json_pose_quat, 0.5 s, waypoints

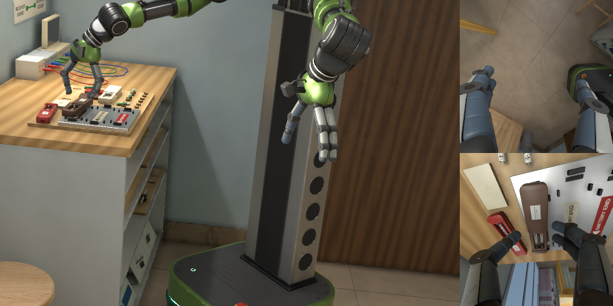R 518 -276 882, 17 10 -98, -69 72 -5, 49, tips 0 -34 146, 12 33 147, -12 33 147. L 440 592 986, 10 7 -99, -16 -98 -9, 126, tips 0 75 145, 12 -74 147, -12 -74 147. Base. Camera 1400 1517 1413, -60 -73 -33, -79 61 10
{"right": {"position": [0.518, -0.276, 0.882], "rotation": [0.101, -0.374, 0.922, 0.015], "gripper": 0.049, "thumb": [0.000, -0.034, 0.146], "index": [0.012, 0.033, 0.147], "middle": [-0.012, 0.033, 0.147]}, "left": {"position": [0.440, 0.592, 0.986], "rotation": [0.039, -0.995, 0.082, -0.047], "gripper": 0.126, "thumb": [0.000, 0.075, 0.145], "index": [0.012, -0.074, 0.147], "middle": [-0.012, -0.074, 0.147]}, "base": [0.000, 0.000, 0.000]}

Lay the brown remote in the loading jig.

{"right": {"position": [0.519, -0.276, 0.850], "rotation": [0.095, -0.373, 0.922, 0.036], "gripper": 0.050}, "left": {"rotation": [0.040, -0.995, 0.082, -0.047]}}
